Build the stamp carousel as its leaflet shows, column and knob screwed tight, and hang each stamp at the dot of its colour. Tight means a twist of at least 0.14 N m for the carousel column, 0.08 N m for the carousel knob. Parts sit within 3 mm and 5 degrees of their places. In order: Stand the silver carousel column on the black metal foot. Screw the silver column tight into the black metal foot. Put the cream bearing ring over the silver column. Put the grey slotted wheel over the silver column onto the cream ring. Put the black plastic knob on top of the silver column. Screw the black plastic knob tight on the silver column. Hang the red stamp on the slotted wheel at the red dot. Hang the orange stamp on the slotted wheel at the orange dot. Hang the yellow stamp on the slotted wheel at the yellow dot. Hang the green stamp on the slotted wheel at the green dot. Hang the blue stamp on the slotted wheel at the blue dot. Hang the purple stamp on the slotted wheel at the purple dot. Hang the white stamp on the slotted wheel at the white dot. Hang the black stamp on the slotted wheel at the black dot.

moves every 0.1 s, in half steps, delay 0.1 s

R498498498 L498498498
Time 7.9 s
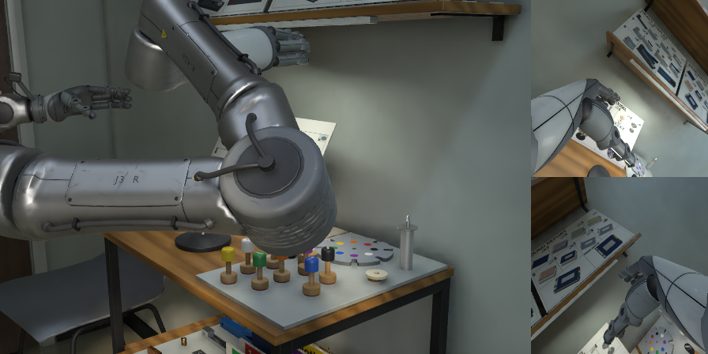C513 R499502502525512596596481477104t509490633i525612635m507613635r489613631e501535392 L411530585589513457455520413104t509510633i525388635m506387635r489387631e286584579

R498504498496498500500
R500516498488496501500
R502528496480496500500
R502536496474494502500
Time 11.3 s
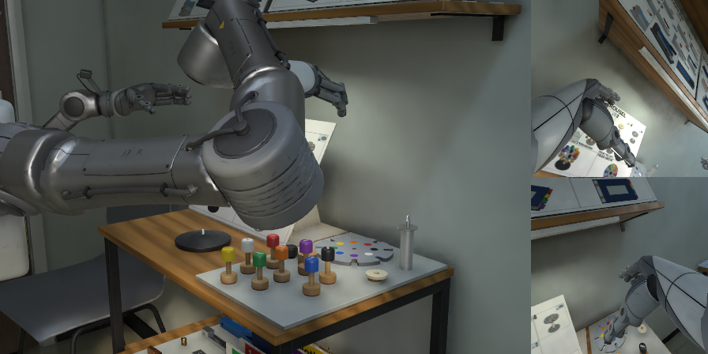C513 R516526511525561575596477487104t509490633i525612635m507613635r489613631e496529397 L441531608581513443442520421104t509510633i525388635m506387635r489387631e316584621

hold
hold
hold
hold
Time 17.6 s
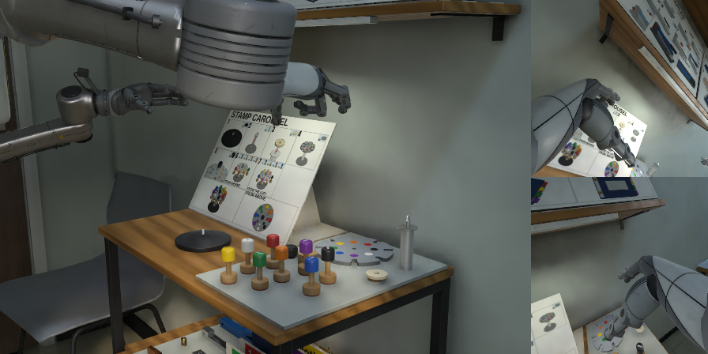C513 R519528511524565572597478488096t510495634i526606637m506609635r490543572e490500391 L439531607582516445443517420104t509510633i525388635m506387635r489387631e308559583

R562548520469496509500t502510500i500495498m500489500 L456516502489486527500
R568550520465496509500t502510500i500495499m500489500 L454516500487486529500
R571552517465496509500t502511500i500493500m500489500 L454516502487486531500
R571554517465498509500t502511500i500490500m500489500 L454516502489484533500
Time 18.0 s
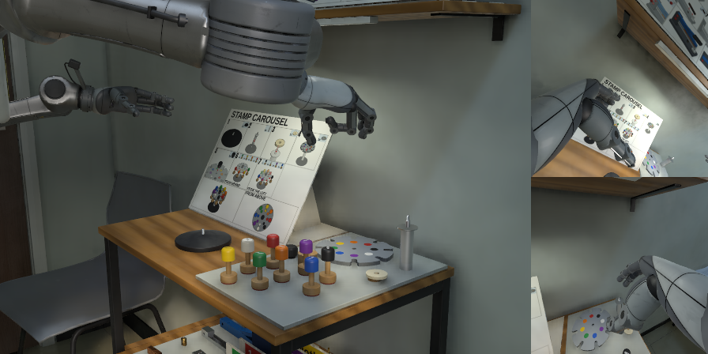C513 R532540515517581555598482496073t512508634i526598635m506596635r490543571e495500399 L430536608583528452450499414104t509510633i525388635m506387635r489387631e293543593

R571554517465498509500t501504500i500489500m500495500 L454514502489484533500
R569552518465496509500t500503500i500495500m500495500 L454516502489484531500
R568552520465496509500t500502500i500495500m500496500 L454518502489486531500
R566554520465498507500t500504500i500498500m500497500 L456518502489486531500
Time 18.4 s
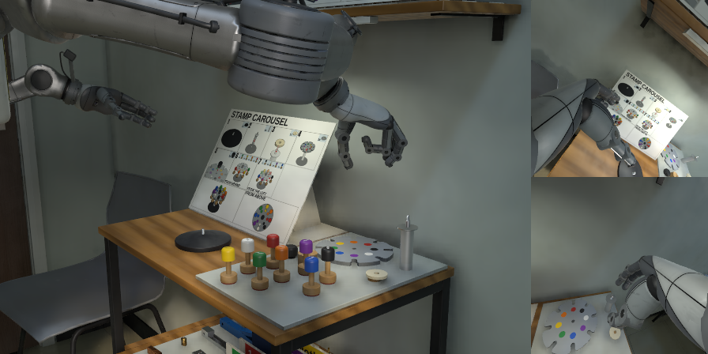C513 R550554518508595530599490503055t513516634i526588635m506586635r490543571e503501417 L419541609579545459465479409104t509510633i525388635m506387635r489387631e286541590

R564552520467498507500t501518497i499490499m500491498r500501497 L456518502489486531500
R559546517471498505500t500500501i500498500m500499500r499500500 L456518502489486531500
R551540515476498504500t499496500r500500501 L456516500489486533500
R539532512480498504500 L456516500489486533500
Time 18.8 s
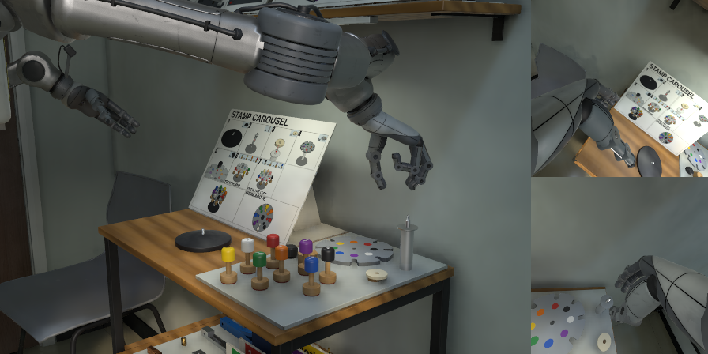C513 R561564521503599511600496506042t514523634i525582635m506582635r489544570e505502430 L410545610573557464480467408104t509510633i525388635m506387635r489387631e284537592

R529524509484498503500m500502500 L456516500487486531500
R516514503t500499500i500501500 L456518498487486531500
L456518498489486533500
L458518498489488533500
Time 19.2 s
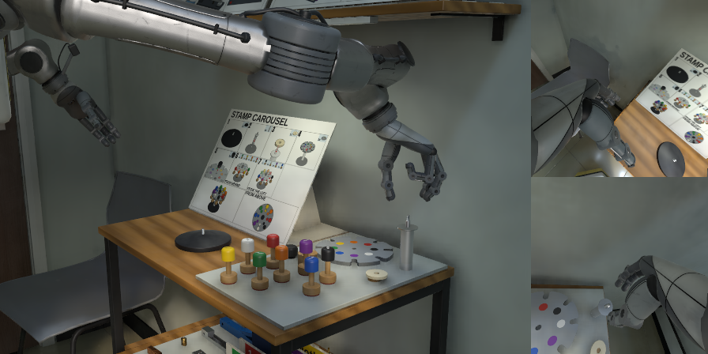C513 R567569523501600501600499508052t513517634i525584635m506585635r490543572e506503440 L400550611563570466499457410104t509510633i525388635m506387635r489387631e283530598

L458518498487488533500e517478532
L458520500487486533500
L458518500489486531500
L462516501489488529500
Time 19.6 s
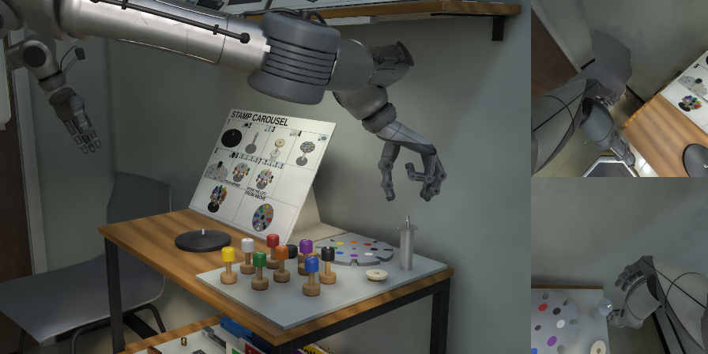C513 R567568523501600502600499508052t513517634i525585635m506585635r490543572e506503440 L390555612550580466520452415104t509510633i525388635m506387635r489387631e285525603

L468514499490490525500e515470530
L474512498490492521500e511466529
L478508498492494517500e510470525
L486504499e509486513
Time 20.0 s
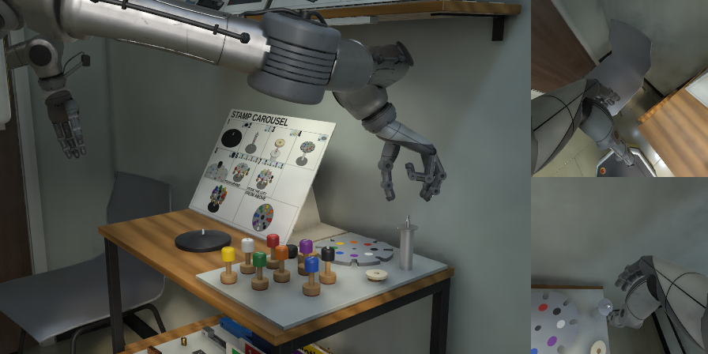C513 R567568523501600502600499508052t513517634i525585635m506585635r490543572e506503440 L383559612539585464535451420104t509510633i525388635m506387635r489387631e287519608

Le508498505
hold
L498498498500500500500
R500502498
R500522496498500500500
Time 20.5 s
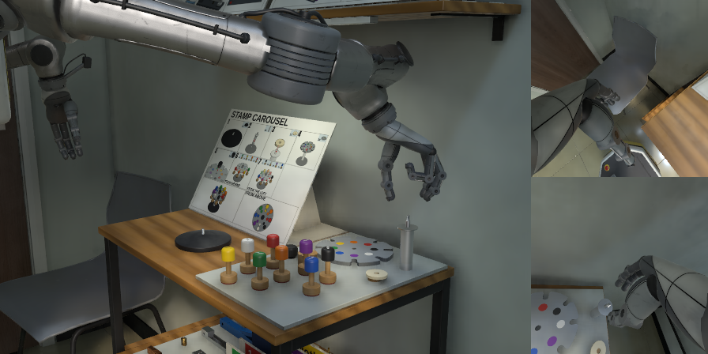C513 R567568523501600502600499508052t513517634i525585635m506585635r490543572e506503440 L382559612537586464537451421104t509510633i525388635m506387635r489387631e287517610

R503544492
R503558492
R501560494e489536515 L500498498
R498558498e488536517
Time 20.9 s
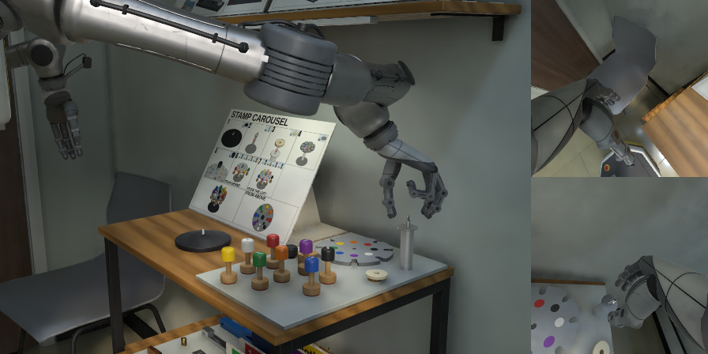C513 R567578522501600500600499508052t513517634i525585635m506585635r490543572e505507442 L382559612537586464537451421104t509510633i525388635m506387635r489387631e287517610

R498550496e490530517
R498538498
R498528496
R498514498
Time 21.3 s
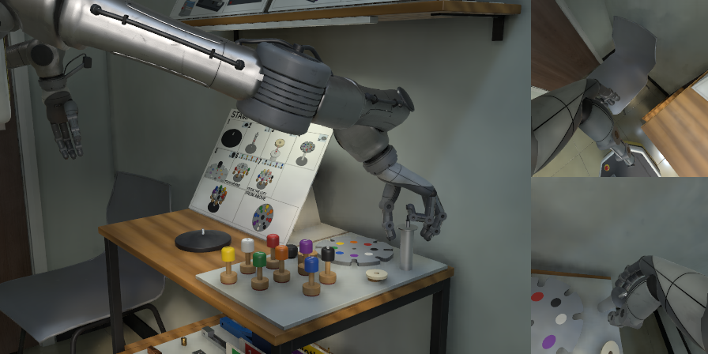C513 R567589522501600500600499508052t513517634i525585635m506585635r490543572e503514444 L382559612537586464537451421104t509510633i525388635m506387635r489387631e287517610

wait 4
Rt500502500i500499500m500499500
Rt501505500i500495500m500495500
Rt501508500i500492500m500492500
Rt502510500i500489500m500490500
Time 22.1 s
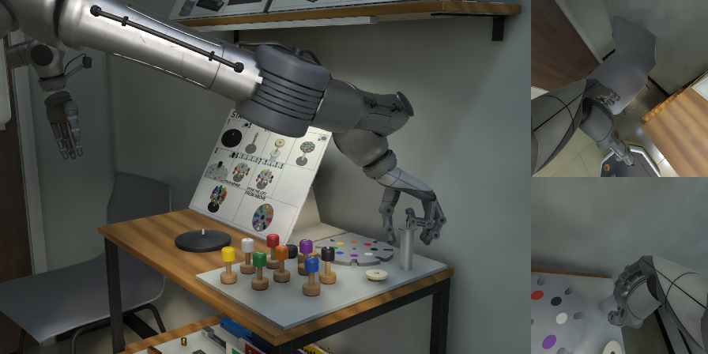C513 R567590521501600501600499508046t514520634i525582635m506582635r490543572e503514444 L382559612537586464537451421104t509510633i525388635m506387635r489387631e287517610

Rt502510500i500489500m500489500
Rt502510500i500489500m500489500
Rt501509500i500489500m500489500
Rt501508500i500495500m500495500
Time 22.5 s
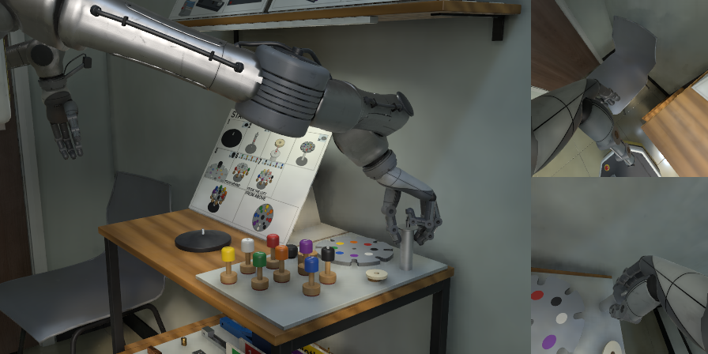C513 R567590521501600501600499508024t515530634i526570635m506570635r490543572e503514444 L382559612537586464537451421104t509510633i525388635m506387635r489387631e287517610

R498494500t500499500i500499500
R496470500t501509497i499495498m500497498r500500498
R492444503500498500500t502518494i498489496m500492496r500500497
R469436513500486500500t503526491i498486495m500489495r500500497
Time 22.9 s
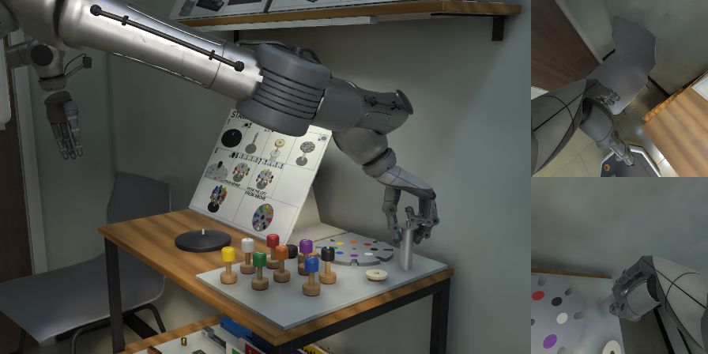C513 R567588522501600501600499507019t515531635i526567636m506566635r490543571e503513444 L382559612537586464537451421104t509510633i525388635m506387635r489387631e287517610

R442448523500474502500t502524491r500500497
R425468531500468502500t502525491i497484495r500500497
R420486535500464500500t502523491i496483494m499495498r500500497
R420498535500462502500t502522492i496481493m500499500r500500497
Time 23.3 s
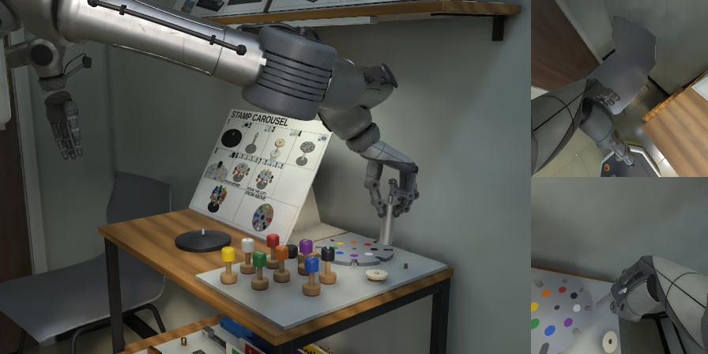C513 R557577527501600501597499523012t516535633i527569636m507558632r490544567e505508439 L382559612537586464537451421104t509510633i525388635m506387635r489387631e287517609

R418500535500462502500t502522492i496480493m500501501r500500497e497510494
R418498535502464502500t502521493r500501497e496512498
R418498535502464502500t502522492r500501497e498508504
R418496535500464502500t502522492e497506506
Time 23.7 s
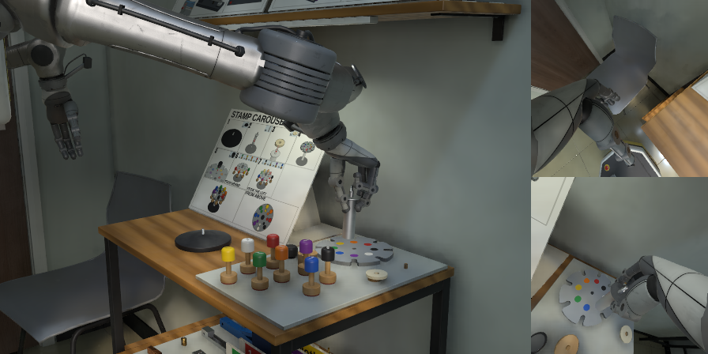C513 R540577535501600501587499549012t516536633i527569636m506558633r490544563e504509437 L382559612537586464537451421104t509510633i525388635m506387635r489387631e287517610

R418496535500462502500t502522492r499501498
R418496535502462502500t502522492
R420496535502464500500t502522492r500502499
R420496535500464500500t502522492
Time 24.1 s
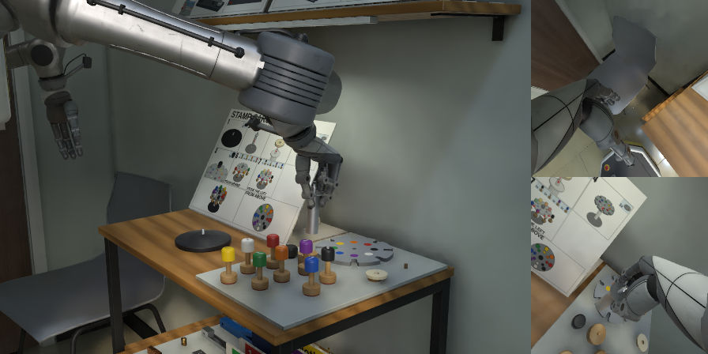C513 R522577543500600501571499571012t516536633i527569636m506558633r489545561e504510438 L382559612537586464537451421104t509510633i525388635m506387635r489387631e287517610

R421498533500464502500t502522492i495479492
R421498533502464502500t502522492
R419498533502464502500t502522492m500501501
R417498533500462502500t502522492
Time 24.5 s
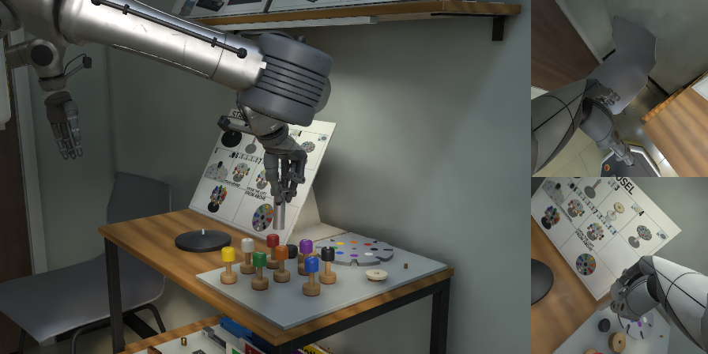C513 R505577551500600501549499587012t516536633i526569636m506558633r489547560e504511443 L382559612537586464537451421104t509510633i525388635m506387635r489387631e287517610

R417498533500462500500t502522492
R418496535502464500500t501522492
R418496535502464502500t501522492e494510542
R421500533500464502500t501522492e492512545
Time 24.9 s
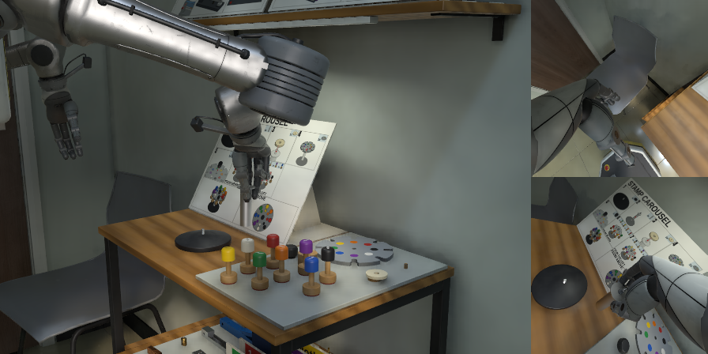C513 R487577559500600501524499597012t516536633i525569636m506559633r489547560e504511450 L382559612537586464537451421104t509510633i525388635m506387635r489387631e287517610

R423506531500466502500t501522492e490514547
R431510530502470502500t501522492e492504547
R439514525500474500500t501522492e497484550
R452512518500480500500t501521492e500474546
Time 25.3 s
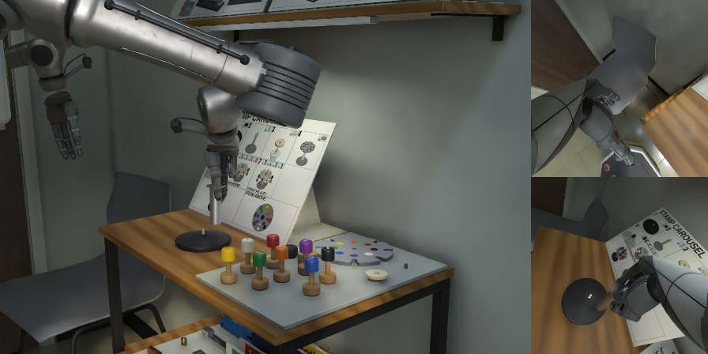C513 R471578566499600501499499600012t516536633i525569636m506559633r489547560e502513460 L382559612537586464537451421104t509510633i525388635m506387635r489387631e287517610

R465508513502486502500t501521492m500501501e501472538
R479504506502492502500t501521492e502476526
R492500499t501521492e503482516
Rt500521492e501490508
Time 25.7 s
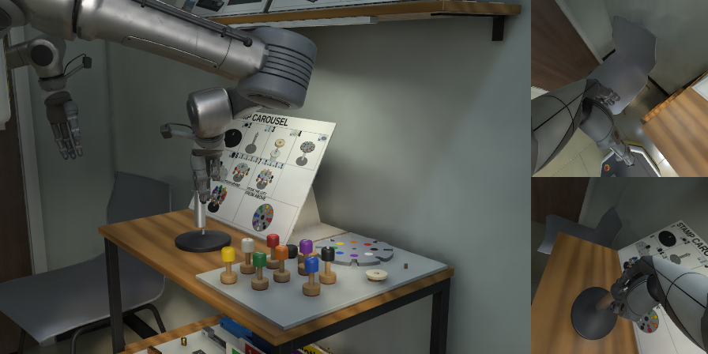C513 R463581570499600501487499599013t516536633i525569636m506559634r489547560e502508468 L382559612537586464537451421104t509510633i525388635m506387635r489387631e287517610

Rt500521492
Rt500521492
Rt500521492
Rt500521492
Rt500521492
Rt500521492
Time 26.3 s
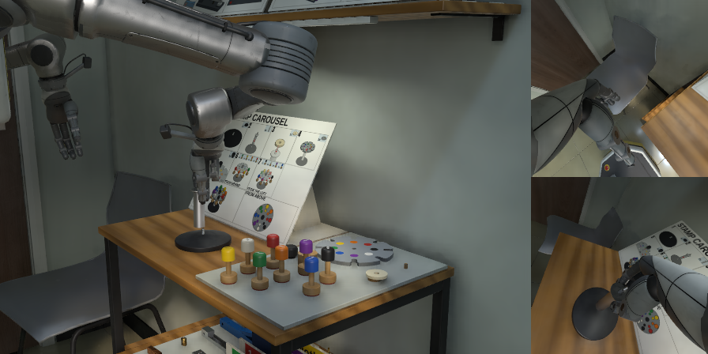C513 R463581570499600501487499599013t516536633i525569636m506559634r489547560e502506469 L382559612537586464537451421104t509510633i525388635m506387635r489387631e287517610

Rt500521492
Rt500521492
Rt499521492
Rt499521492
Rt499521492i497478492m500501500
R499500494501500494500t499521492
R499504494499500486500t499521492
R500508496499500484500t499521492
R500510498t499521493
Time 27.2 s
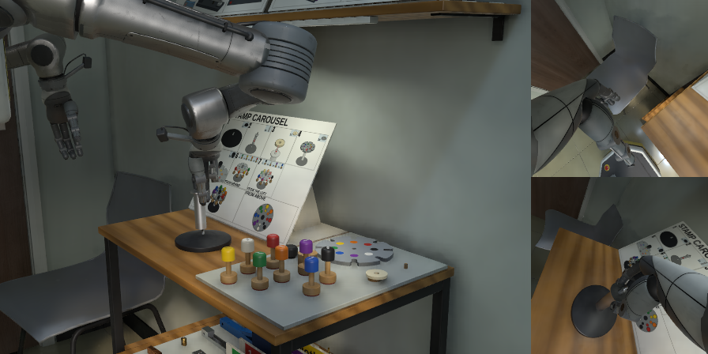C513 R463582569505600501487500599013t516536633i526569636m506560634r489547560e502506470 L382559612537586464537451421104t509510633i525388635m506387635r489387631e287517610

R498508498t499521493
R500498496t499521493
Rt499521492
Rt499521492
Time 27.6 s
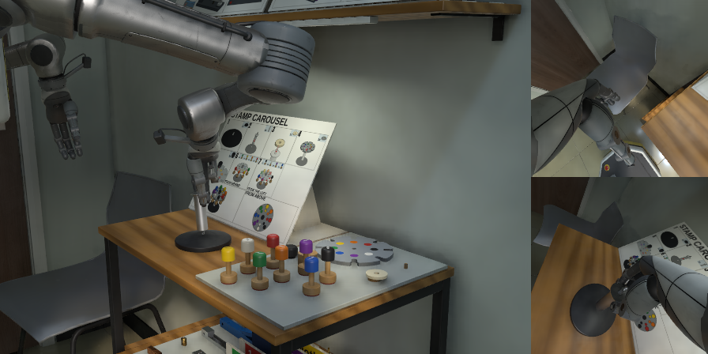C513 R463582569507600501487500599013t516535633i526569636m506560634r489547560e502506471 L382559612537586464537451421104t509510633i525388635m506387635r489387631e287517610

Rt499520493i497481493m500493496
Rt499520493
Rt499521493i497480493m500495497
R498498498t499521492i497479492m500499499
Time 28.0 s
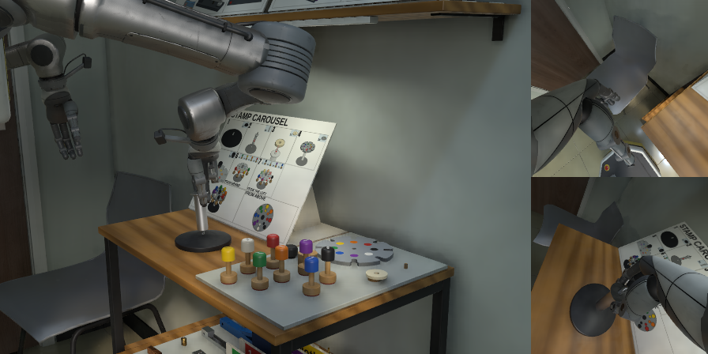C513 R463582569507600501487500599011t516535633i526569636m506557632r489547560e502506471 L382559612537586464537451421104t509510633i525388635m506387635r489387631e287517610

R498496498t498521493
R496494496t498521493
Rt498521493m500499500
R496496496t498521492
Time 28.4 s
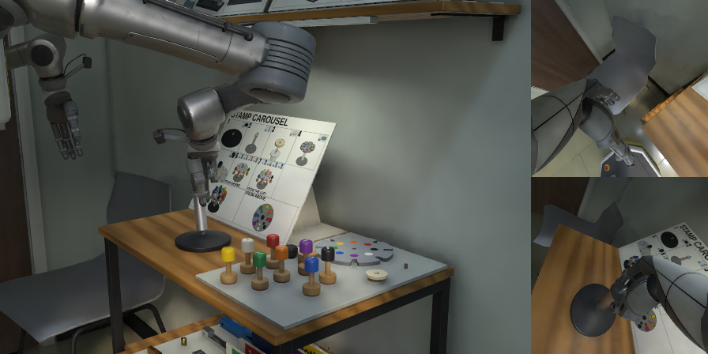C513 R463582569507600501487500599012t516535633i526568636m506557632r489547560e502506471 L382559612537586464537451421104t509510633i525388635m506387635r489387631e287517610

R496500496t498521492
R498502496t498521492
R498504496t498521493
R500504496t498521493
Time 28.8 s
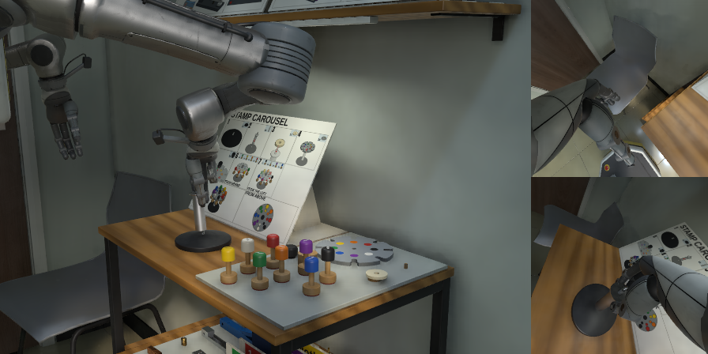C513 R462582569507600501487500599011t516535633i526568636m506557632r489547560e502506471 L382559612537586464537451421104t509510633i525388635m506387635r489387631e287517610

R500498498t498521493
Rt498521493
Rt498521492m500501500
Rt498521492
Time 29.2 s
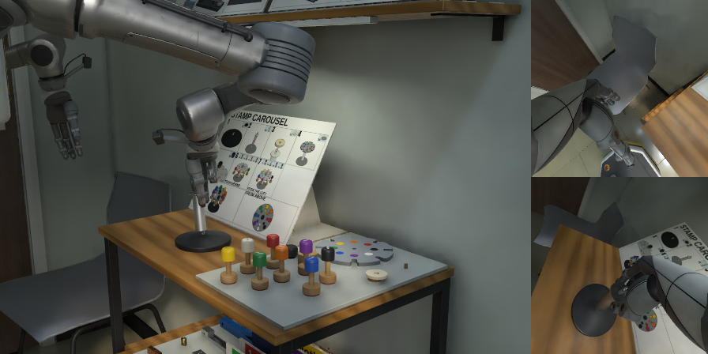C513 R462582569507600501487500599012t516535633i526568636m506557632r489547560e502506471 L382559612537586464537451421104t509510633i525388635m506387635r489387631e287517610

R498498496t498521492
Rt498521493m500499500
Rt498521493
R500496498t498521493
R500494496t498521493
